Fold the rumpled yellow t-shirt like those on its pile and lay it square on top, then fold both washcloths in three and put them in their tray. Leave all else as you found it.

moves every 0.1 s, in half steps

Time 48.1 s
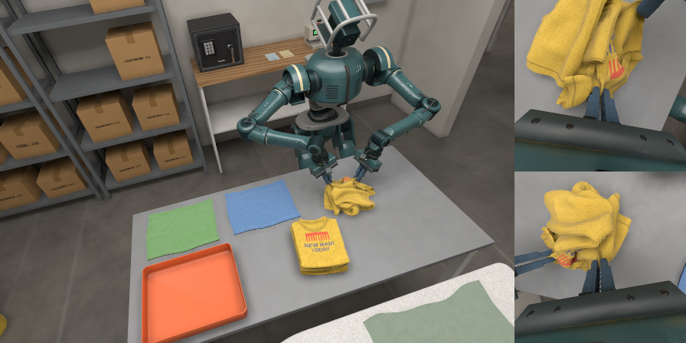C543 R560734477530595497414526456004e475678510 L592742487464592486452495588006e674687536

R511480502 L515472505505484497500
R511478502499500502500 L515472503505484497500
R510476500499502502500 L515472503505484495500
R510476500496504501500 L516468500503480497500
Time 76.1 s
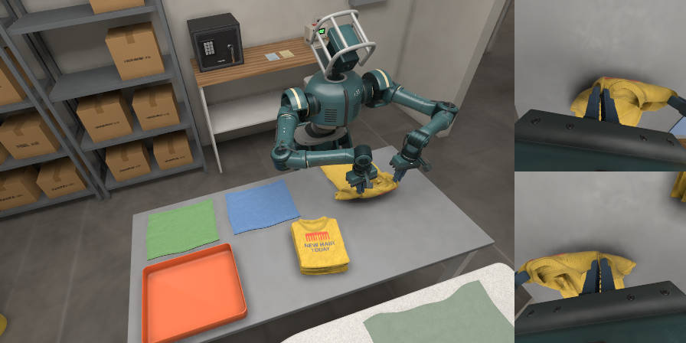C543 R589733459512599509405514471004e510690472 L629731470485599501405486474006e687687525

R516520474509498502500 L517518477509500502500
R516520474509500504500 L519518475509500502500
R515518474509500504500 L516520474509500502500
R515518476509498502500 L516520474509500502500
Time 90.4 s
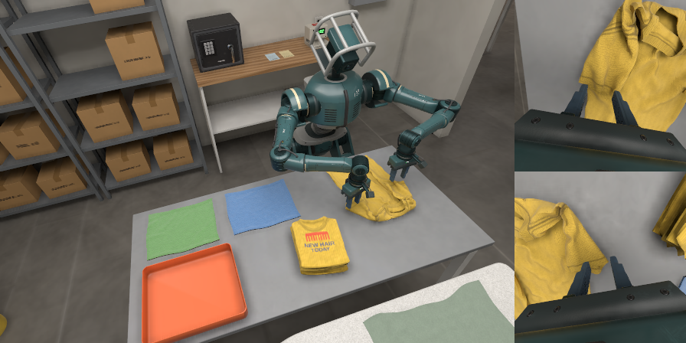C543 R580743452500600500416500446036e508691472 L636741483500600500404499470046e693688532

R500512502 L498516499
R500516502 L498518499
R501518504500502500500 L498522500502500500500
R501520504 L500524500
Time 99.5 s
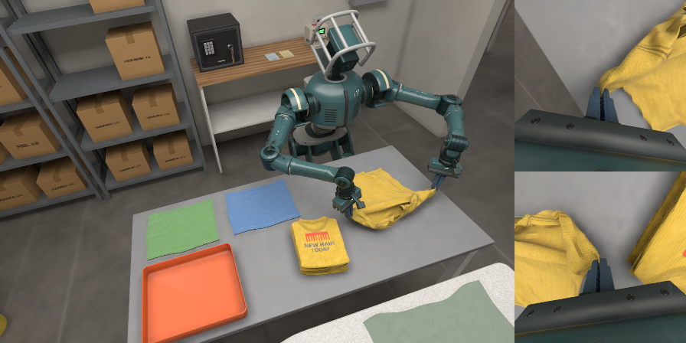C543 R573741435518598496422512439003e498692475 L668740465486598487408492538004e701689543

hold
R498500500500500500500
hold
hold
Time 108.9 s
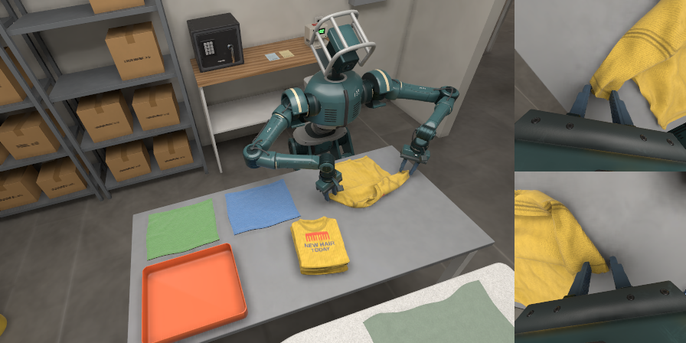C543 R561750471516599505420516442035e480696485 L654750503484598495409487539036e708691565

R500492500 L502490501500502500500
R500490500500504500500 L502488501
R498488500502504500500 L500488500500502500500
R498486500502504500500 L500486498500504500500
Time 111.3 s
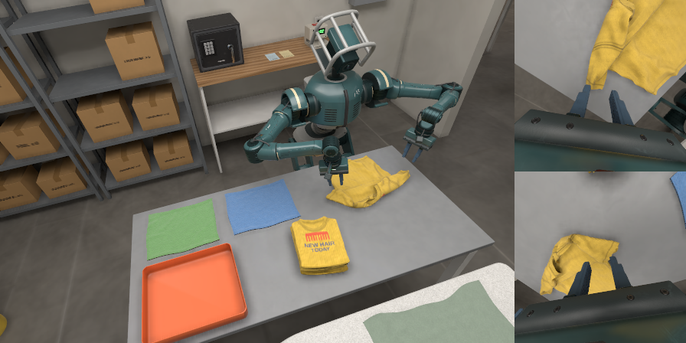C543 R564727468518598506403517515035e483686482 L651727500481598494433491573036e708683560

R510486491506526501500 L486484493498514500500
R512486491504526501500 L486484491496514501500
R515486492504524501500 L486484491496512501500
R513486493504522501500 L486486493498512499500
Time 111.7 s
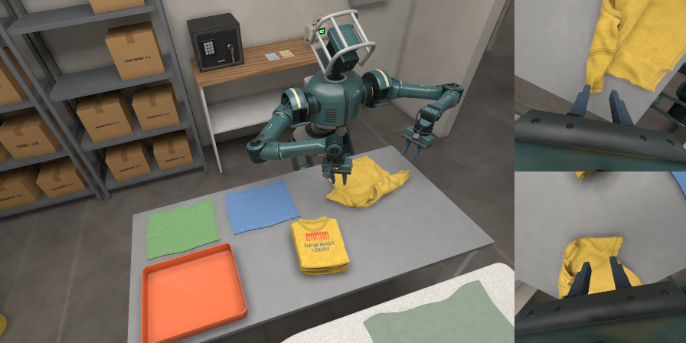C543 R568723465519598506409515538035e486685480 L647723498480598494442493581036e707683557

R511488493504522501500 L486488493498512499500
R511490493504520499500 L488488493498510500500
R510490491502518500500 L490490492498510500500
R509490494502516501500 L492492492498510500500
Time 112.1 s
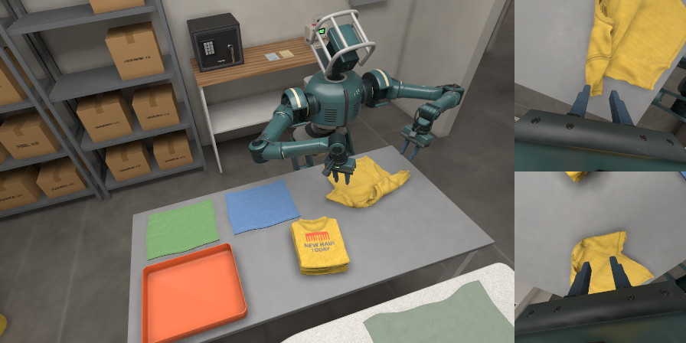C543 R570721464520598506416514552035e488684479 L644720496481598494449495586036e706682553

R507492496502514501500 L492494494498508500500
R507494496502514500500 L491494496498506500500
R507496494502512500500 L491496498498506500500
L494498499
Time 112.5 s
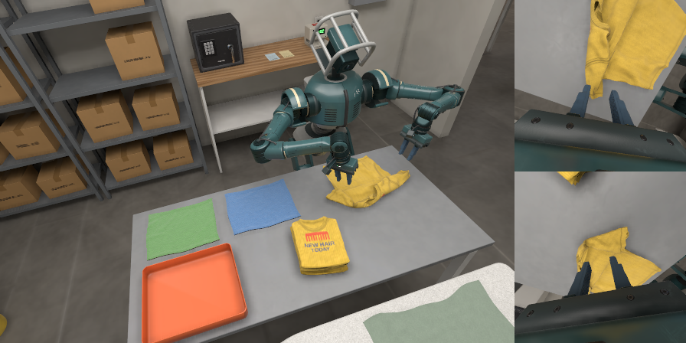C543 R572719463520598506422512561035e490683478 L643719495480598494454496589036e705682551

hold
L500500500
hold
R502500500500500500509 L500502500500500500508
R506502499502506500500 L496506499
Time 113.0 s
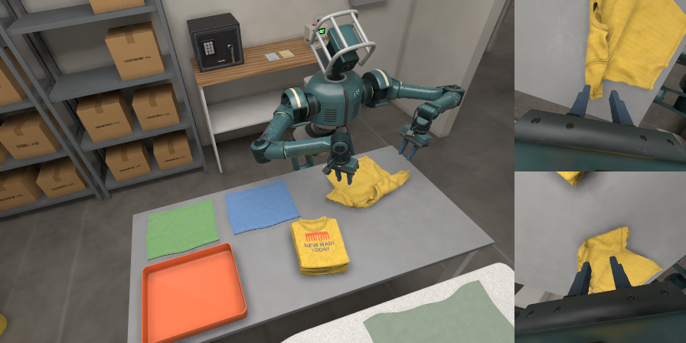C543 R572719463520598506422512561035e490683478 L642719495480598494455496589036e705682551

R512506497502510501500 L489510498501502498500
R517512494503514503500 L483512498501504498500
R519514492503518503500 L481514496500504498500
R521518493503522503500 L480516494499504496500
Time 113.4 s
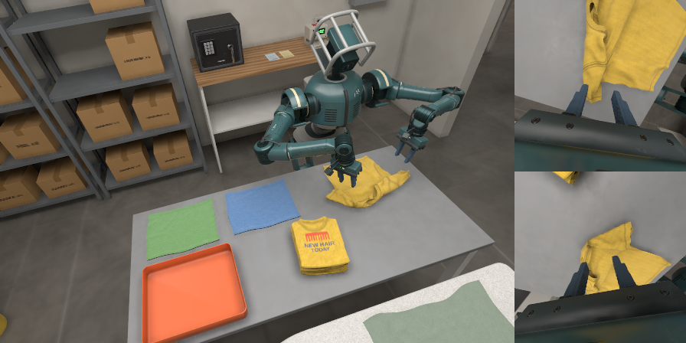C543 R575721461519598506429509569044e494684476 L639722495481598495457496590044e703683548

R521520493503524503500 L480520494499506496500
R521522491503524503500 L478524495500506498500
R521524493503526505500 L477526497499506496500
R521526495503528505500 L479526497501506496500
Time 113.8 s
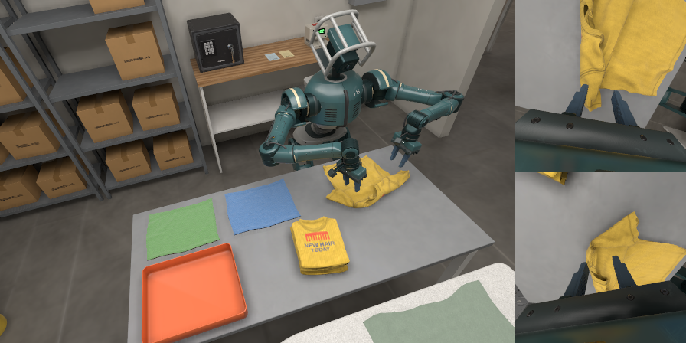C543 R580726460516599505443505582044e499685474 L634727494484599495461498592044e701684543

R519528494503528505500 L478526495501506496500
R518528496503526505500 L480528494499506496500
R516526498501524504500 L481530496499506496500
R514526499501520504500 L483530498
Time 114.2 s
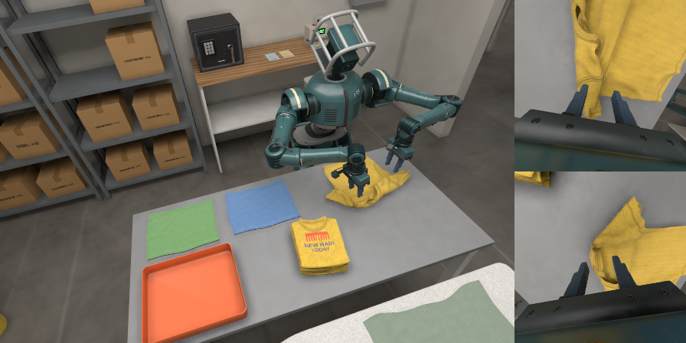C543 R584732459513599504461501592044e504687473 L630733493487599496465499594044e698687538

R512528497501516504500 L485526497501502498500e491504486
R510526498501512504500 L489524496501502496500
R506522501500510502500 L491520498
R506518501500508502500 L494518499500502498500
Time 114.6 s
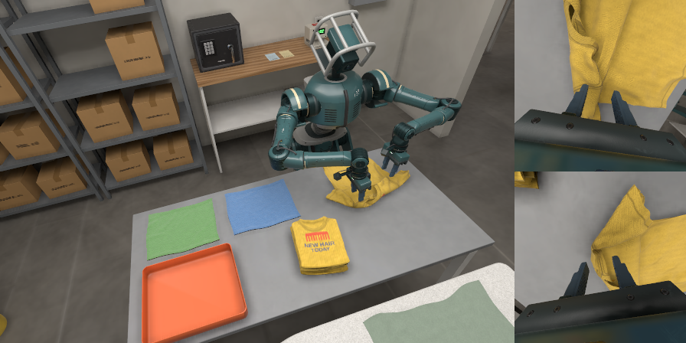C543 R586738459511599504471500596044e507690473 L627738492489599497466499594044e696688535

R506514501500506502500 L496514499
R502508500 L498508499
hold
R500500500
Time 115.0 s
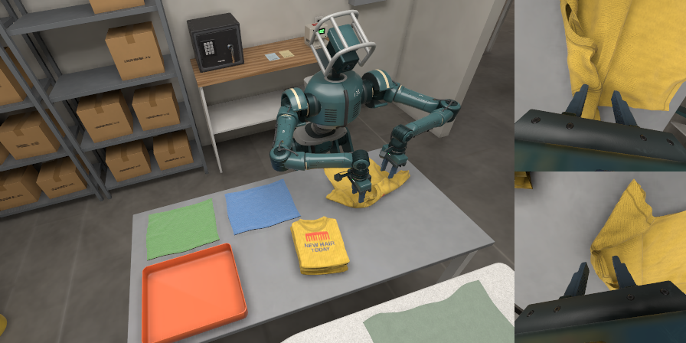C543 R587740459510599504473499596044e508690472 L626740492490599497467499594044e695689534

hold
hold
R502506500 L500506498
R504512499 L499510496
R504516499498500500500 L499516496
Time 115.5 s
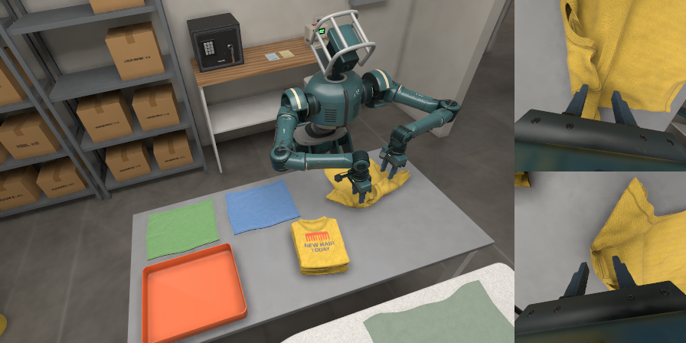C543 R587741459510599504473499596044e508691472 L626742491490599497467499594044e695690534

R504518499 L500520498
R506520501 L499520496500500498500
R506520501 L499520494
R504520501 L497520495
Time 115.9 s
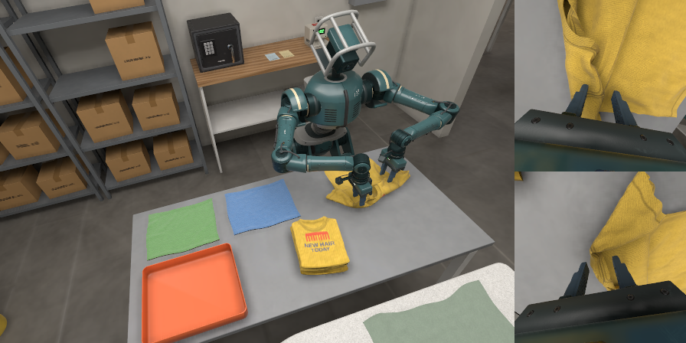C543 R588745459510599503473500596044e509693473 L626745491491600497467500594044e694692534

R504518501 L499518496
R504516501 L499514496
R502512500 L500510498
L500506500
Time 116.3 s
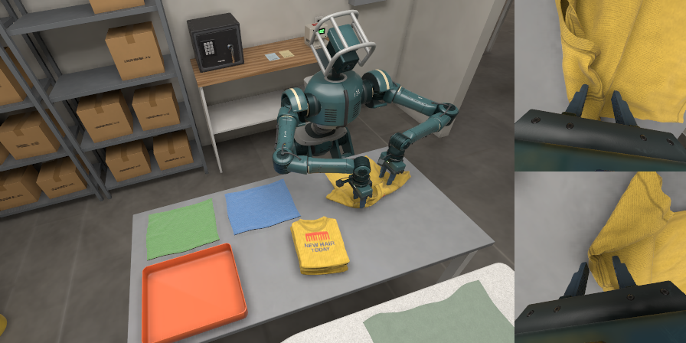C543 R589749459510599503473500596044e510695473 L626749490490599497467500594044e693693533

L500502500
R500500500
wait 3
R500500500500500500460 L500500500500500500490
R500500500500500500460 L500500500500500500490
R500500500500500500460 L500500500500500500490
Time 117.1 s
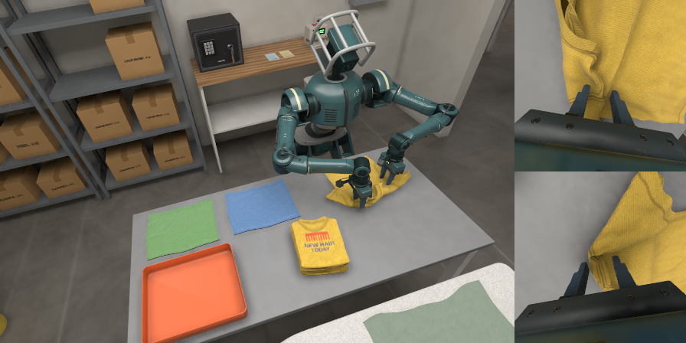C543 R589749459510599503473500596044e510695473 L626749490491599497467500594034e693694533

L500500500500500500466
hold
R500500500500500500460
R500500500500500500467
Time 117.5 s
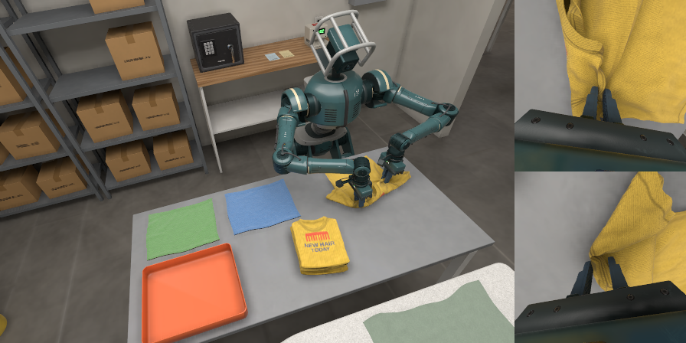C543 R589749459510599503473500596024e510695473 L626749490491599497467500594007e693694533

hold
hold
hold
hold
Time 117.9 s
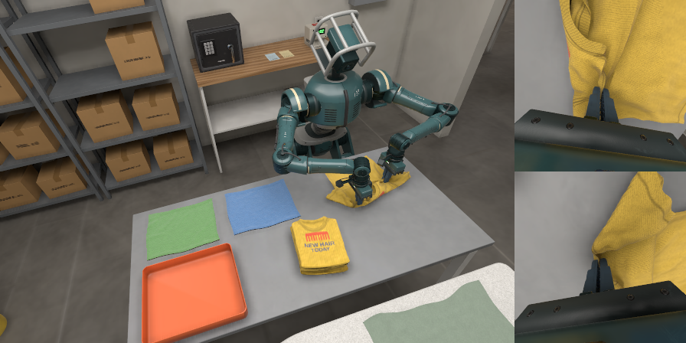C543 R589749459510599503473500596003e510695473 L626749490491599497467500594004e693694533

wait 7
R500494500 L500494500
R500488500 L501488498
R499484502 L503484497500500502500
R499482504501500498500 L501484496499500504500
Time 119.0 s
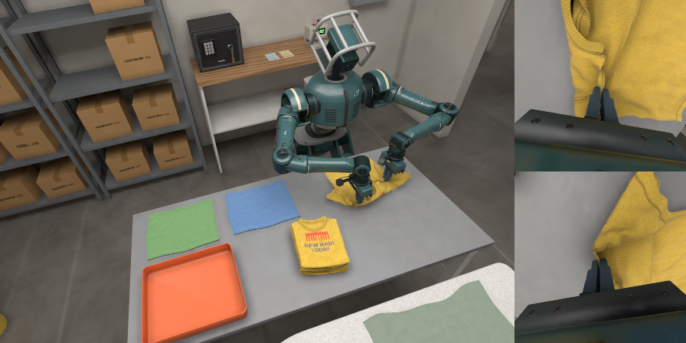C543 R589747459510599503473500596003e510694473 L626747489490599497467500594004e694693534

R499480504 L501480496
R495478503501500498500 L501476498499500502500
R495476505 L504474499
R496474507501500498500 L504474499501500504500
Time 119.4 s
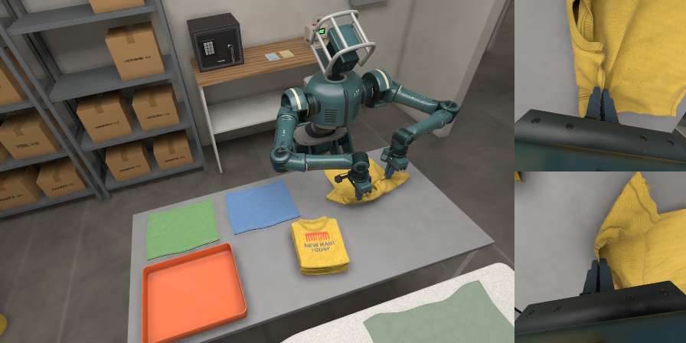C543 R588743460512599504473500596003e508692473 L626743489488599496467500594004e695691534

R494472510501500496500 L503470497499500504500
R492470510501500496500 L505468497499500504500
R494468510501500498500 L504466499499502504500
R494466510501500498500 L504464501
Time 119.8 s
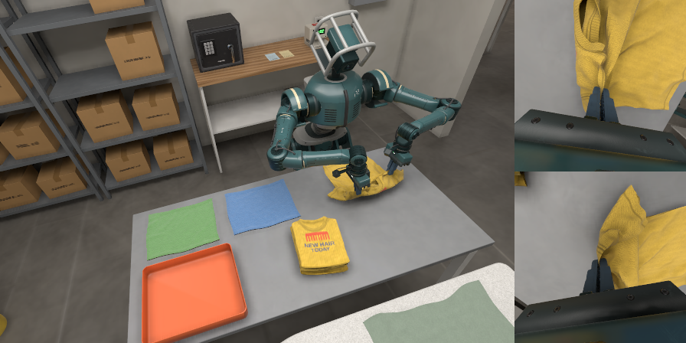C543 R587736462515599504473500596003e505690473 L627736488485599495467499594004e696688536

R494466512501500496500 L502464501499500504500
R493464512501500496500 L500462500
R493462514499500496500 L500462502496500501500
R493462514495500497500 L500464502494500499500
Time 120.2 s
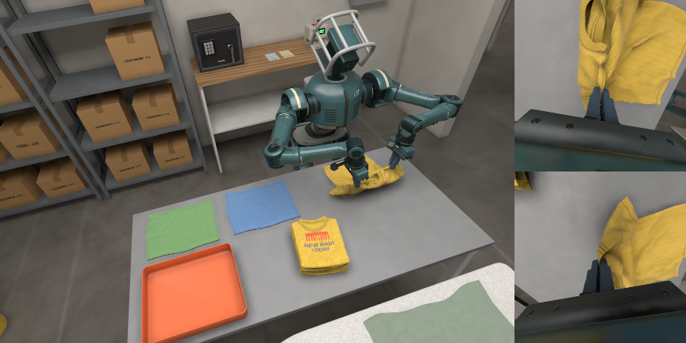C543 R585727465518598504474501596003e502687473 L628727489482598493467500594004e697685537

R495462515493498497500 L500462502492500500500
R496462517493498497500 L501462504492502500500
R494462518493498497500 L501462504494502499500
R492462518493500497500e488476503 L501462504494500499500
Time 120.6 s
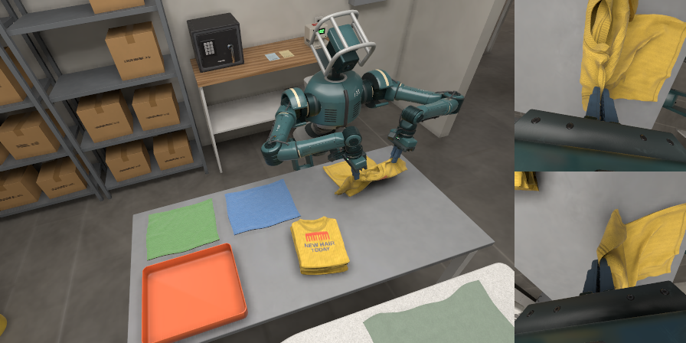C543 R584719469520598499472506596003e500683474 L628718489483598488468506595004e698681538

R492464518495500497500e488478503 L501464504494500499500
R494466520495498497500e493482504 L501466506494502499500
R496468517495498497500e493484504 L501470506494502499500e506478509
R495468515495500497500 L501470506494500499500e504480507
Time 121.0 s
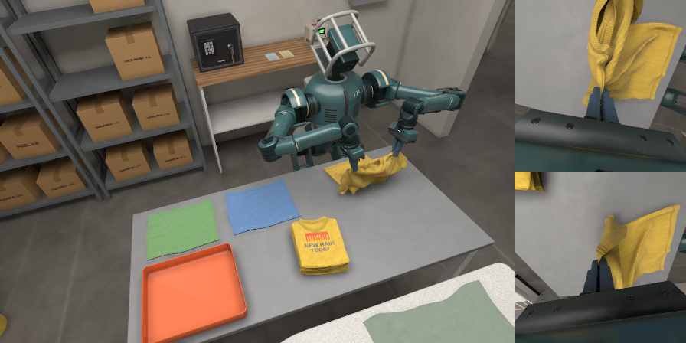C543 R583711473523597495472511595003e498678474 L628711490483597483469511594004e699677539

R496472517495500497500 L499472506494500499500e501484504
R496474517495500497500 L499476506496500499500
R497476515495500497500 L501476506496500499500
R498480511 L501478506496500499500
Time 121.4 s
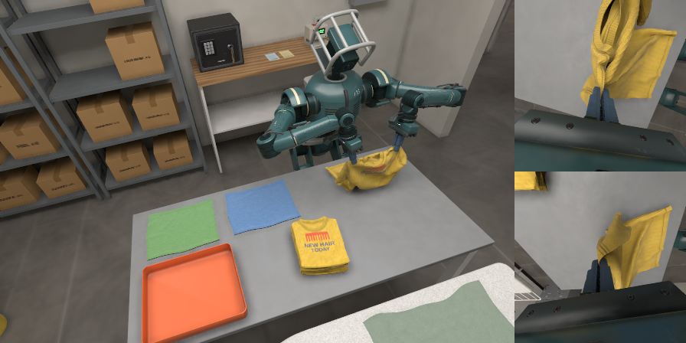C543 R582705476525596491473516595003e497675475 L628705492484596479468515594004e699674540

R498482509498498499500 L499480504
R498482509 L499482502498502499500
R497490505498500500500
L500498500498500500500
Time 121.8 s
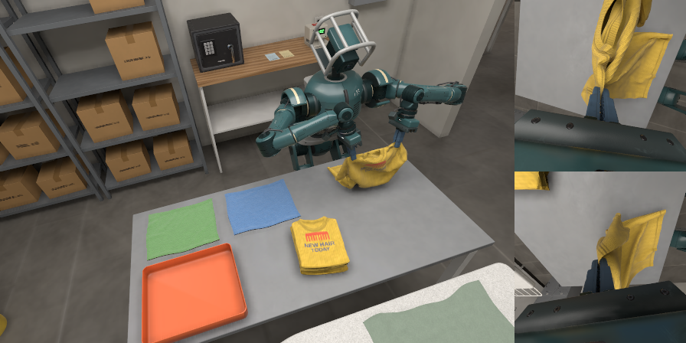C543 R581702478526596490472517595003e497673475 L628701493484596477469517594004e699673540

hold
L500500500
hold
hold
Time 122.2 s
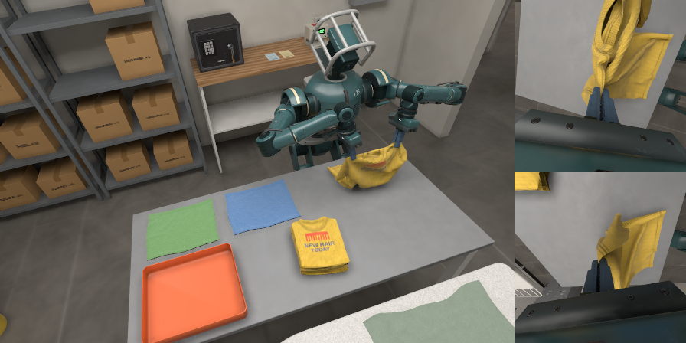C543 R581702478525596490472517595003e497673475 L628701493484596477469517593004e699673540

hold
hold
hold
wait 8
B499500500
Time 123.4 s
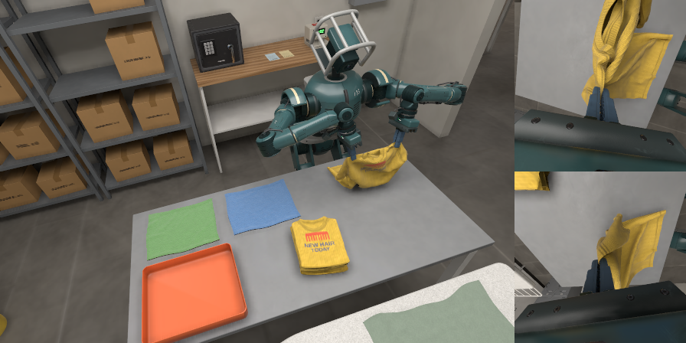C543 R581702478525596490472517595003e497673475 L628702493484596477469517593004e699673540

B493500500
B483500500
B471500500
B460500499
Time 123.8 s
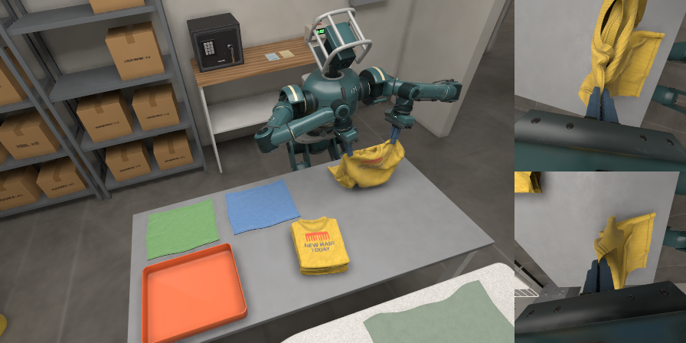C543 R579702487525596490472517595003e495673482 L626702501484596477469517594004e697673547

B452500499
R500498502 B445500499
B440500500
B437500500
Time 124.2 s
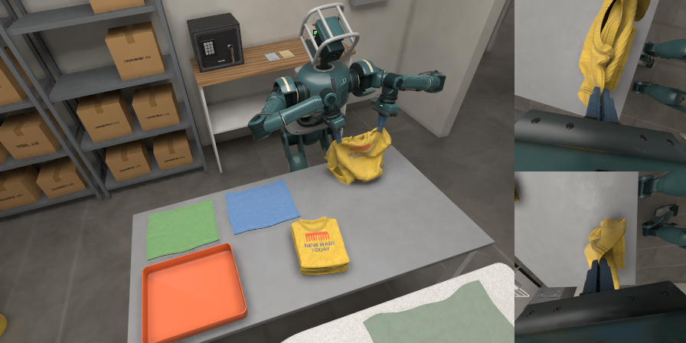C543 R572702511525596490472517595003e488673505 L618702525484596477469517594004e690673570

B436500499
B437500499
B440500499
B447500500
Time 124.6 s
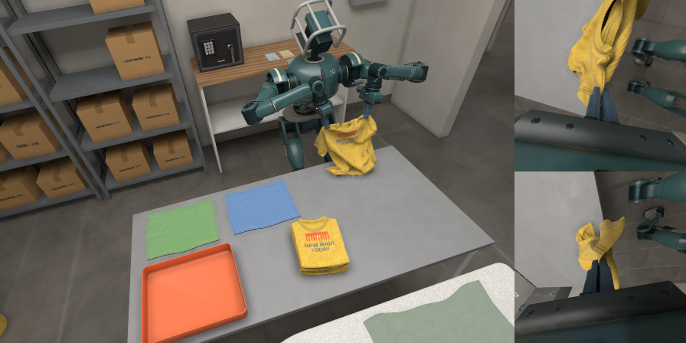C543 R564702535526596490473517595003e480673532 L611701549484596477469517594004e682673596

B454500500
B463500500
B473500499
B484500499
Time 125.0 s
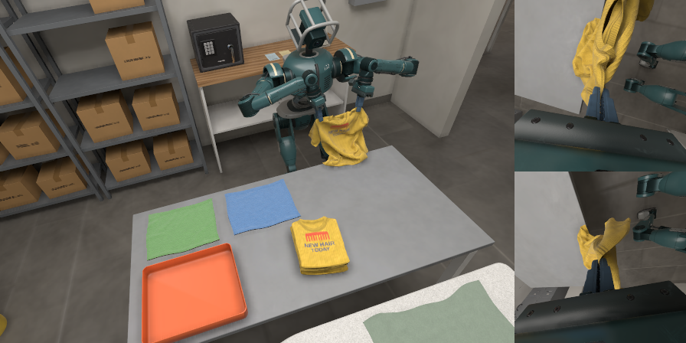C543 R559702552525596490473517595003e475673549 L606701566484596477470518594004e678673613

hold
hold
B500500500
hold
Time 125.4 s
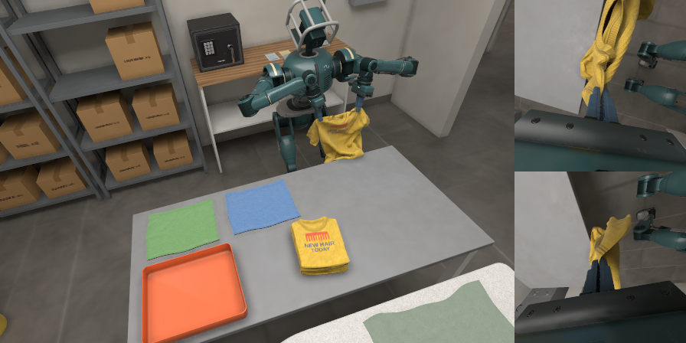C543 R559702552525596490473517595003e475673550 L606702566484596477469517594004e677673614

hold
hold
hold
hold
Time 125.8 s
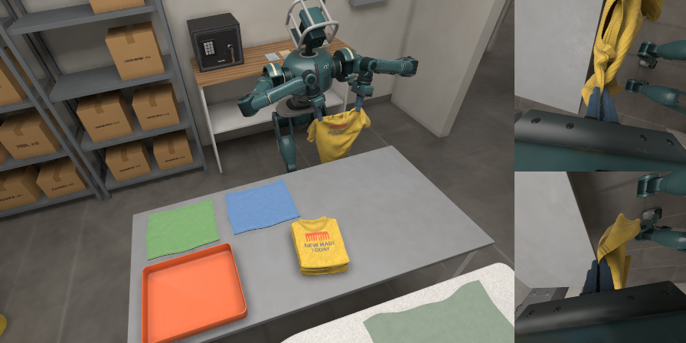C543 R559702552525596490473517595003e474673550 L606702567484596477470517594004e677673614

hold
hold
hold
hold
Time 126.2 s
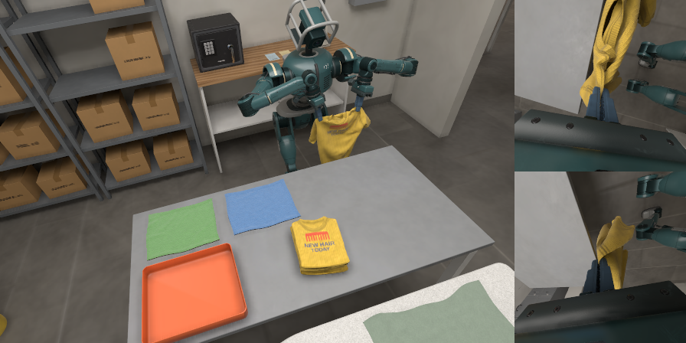C543 R559702553525596490473517595003e474673550 L606702567484596477470517594004e677673614

hold
hold
hold
hold
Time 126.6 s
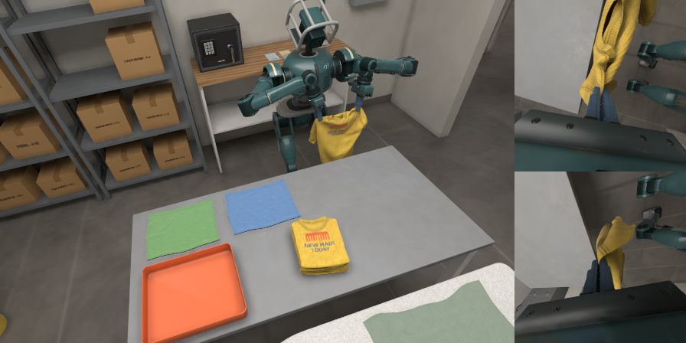C543 R559702553525596490473517595003e474673550 L606702567484596477470517594004e677673614

hold
hold
hold
hold
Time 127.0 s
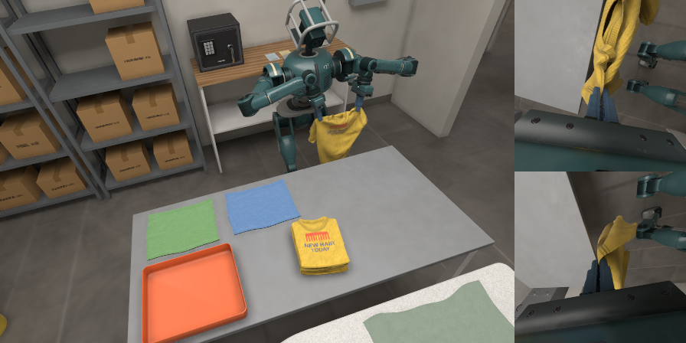C543 R559702553525596490473517595003e474673550 L606702567484596477470517594004e677673614

hold
hold
hold
hold
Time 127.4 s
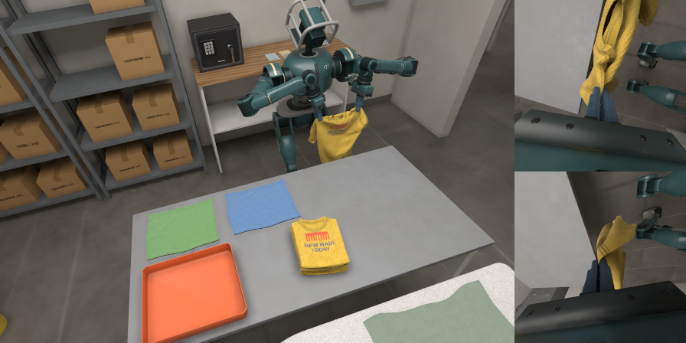C543 R559702553525596490473517595003e474673550 L606702567484596477470517594004e677673614

hold
hold
hold
hold
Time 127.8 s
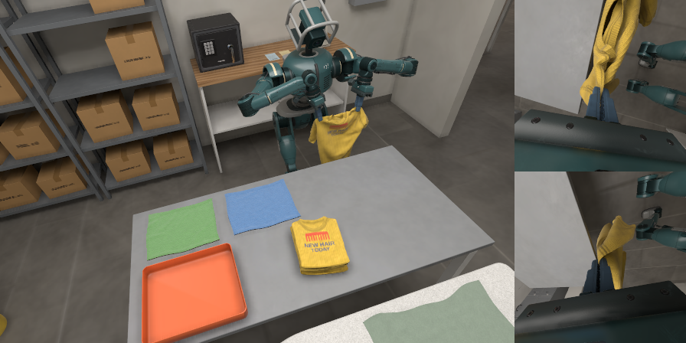C543 R559702553525596490473517595003e474673550 L606702567484596477470517594004e677673614

hold
hold
hold
hold
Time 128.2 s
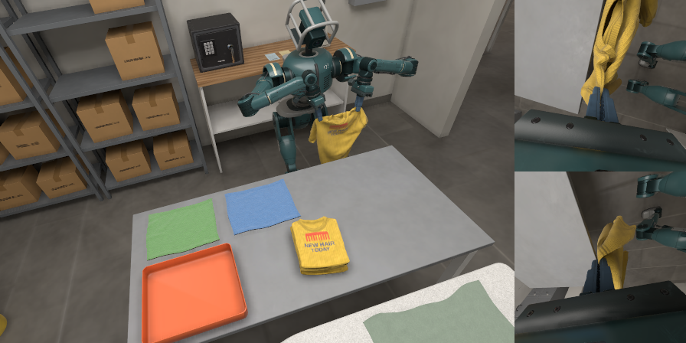C543 R559702553525596490473517595003e474673550 L606702567484596477470517594004e677673614

hold
hold
hold
hold
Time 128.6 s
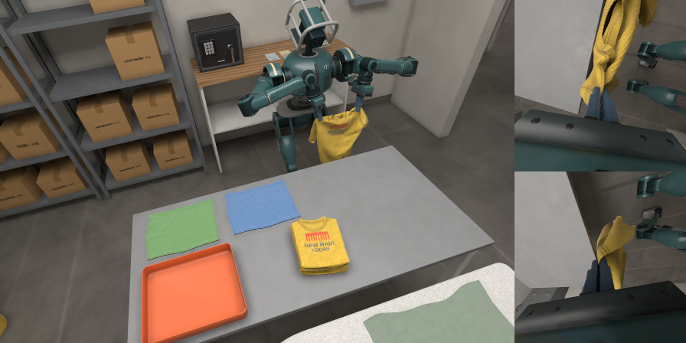C543 R559702553525596490473517595003e474673550 L606702567484596477470517594004e677673614

hold
hold
hold
hold
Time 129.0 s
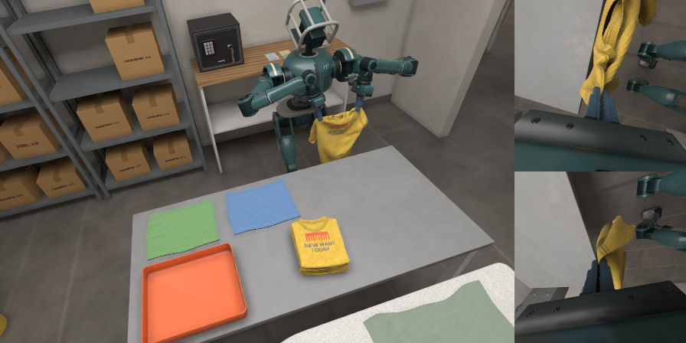C543 R559702553525596490473517595003e474673550 L606702567484596477470517594004e677673614

hold
hold
hold
hold
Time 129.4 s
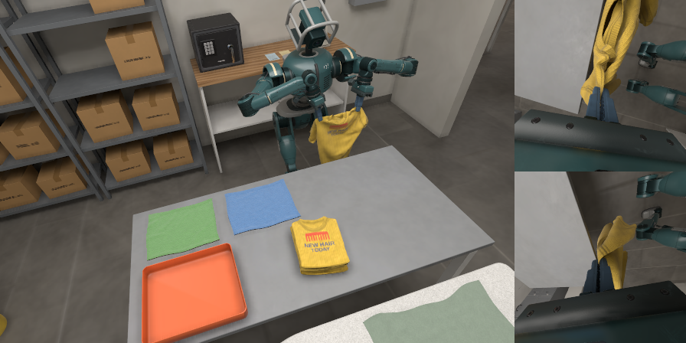C543 R559702553525596490473517595003e474673550 L606702567484596477470517594004e677673614

hold
hold
hold
hold
hold
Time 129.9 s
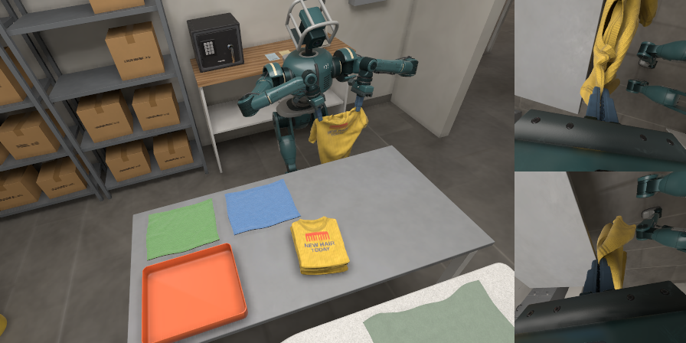C543 R559702553525596490473517595003e474673550 L606702567484596477470517594004e677673614

hold
hold
hold
hold
R502498501499500502500 L500506500499500504500
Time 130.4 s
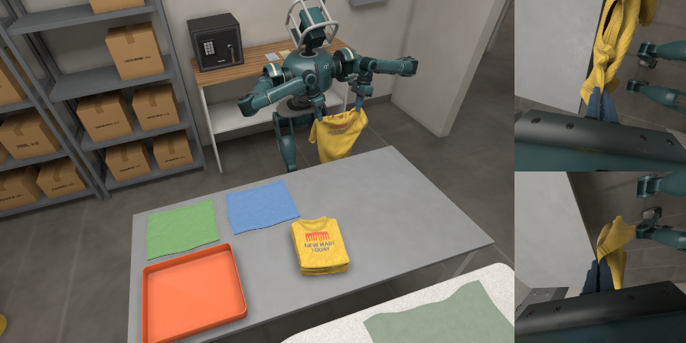C543 R559702553525596490473517595003e474673550 L606702567484596477470517594004e677673614

R503496503 L500514500498500509500
R505492503497500503500 L500518500499502513500
R505490505495500505500 L498522500499502515500
R505490505496502507500 L496524501499502515500
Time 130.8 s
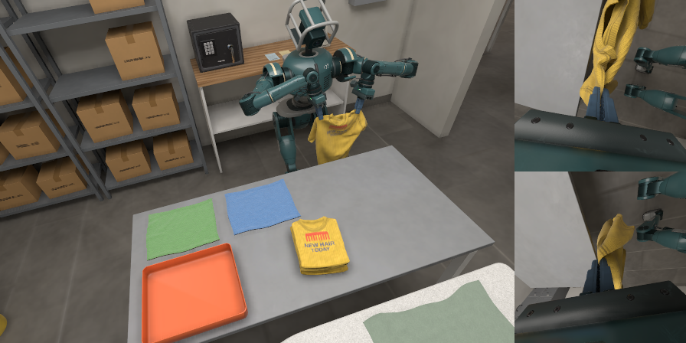C543 R560700553523597488472519594003e477671549 L606705567475594477469515594004e680677618

R507490504496502507500 L494528501498502517500
R507490504496500507500 L492532502499502521500
R512488507496500507500 L491534504499502521500
R512488507494500508500 L489536505497502523500
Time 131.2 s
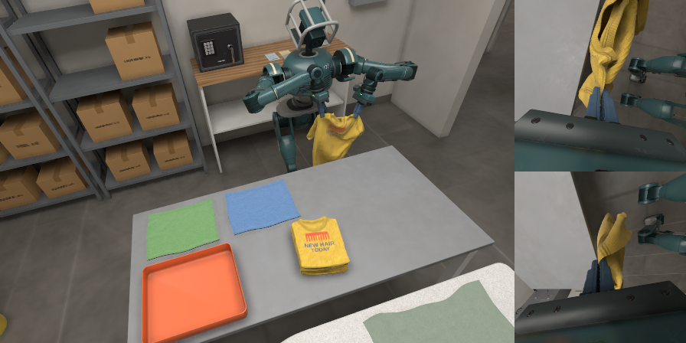C543 R562698555517597484472520594003e483668548 L604712567462589476468512594004e683683624

R512486507494500508500e525466500 L488536503497502523500
R512486507494500510500e526456504 L488536503498502525500
R512486507494502510500e528462504 L484534502498502525500
R514486507494502510500e530464505 L481534498498502525500
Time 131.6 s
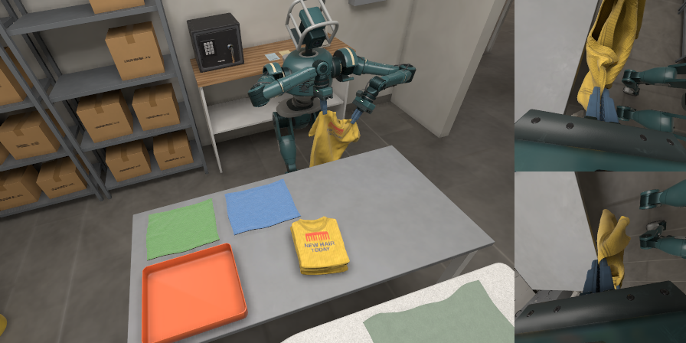C543 R565695556510597480471523593003e489660549 L601720568445580475468507594004e685690632

R516486507494500510500e532462507 L478534495498502525500
R515486505494500510500e535464508 L476532493497502523500
R515488505496502509500e531466509 L472528492497502521500
R517490504496502509500e531468509 L469528491497502521500
